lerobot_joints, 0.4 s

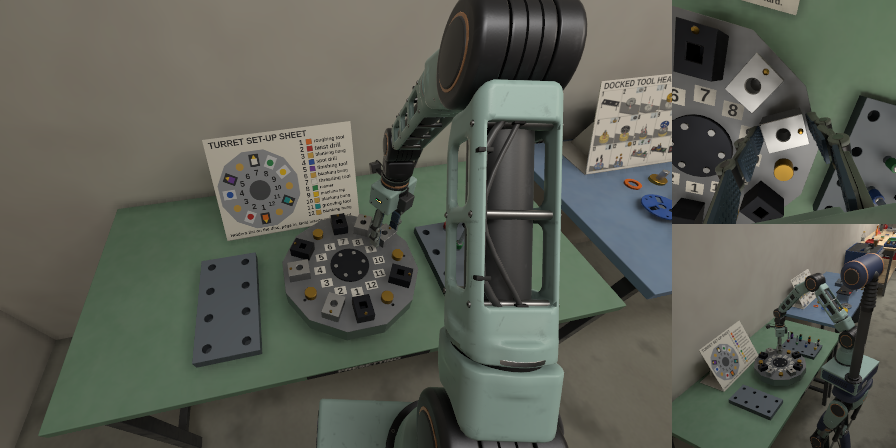R joints 0 41 3 102 -3 38 -39, 530 24 78, 0 1 -100, 69 -72 0, 63. Torso joints 440. Base. Camera -2 138 723, 65 2 -76, 3 -100 0
{"j1.pos": -0.2, "j2.pos": 40.9, "j3.pos": 3.1, "j4.pos": 101.8, "j5.pos": -2.8, "j6.pos": 37.5, "j7.pos": -39.2, "grip.pos": 45, "t1.pos": 440.4, "forward.pos": 0.0, "left.pos": 0.0, "turn_left.pos": 0.0}

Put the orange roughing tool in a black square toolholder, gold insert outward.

{"j1.pos": 0.0, "j2.pos": 39.6, "j3.pos": 3.2, "j4.pos": 101.6, "j5.pos": -2.7, "j6.pos": 39.0, "j7.pos": -39.4, "grip.pos": 45, "t1.pos": 440.4, "forward.pos": -0.2, "left.pos": 0.0, "turn_left.pos": 0.0}
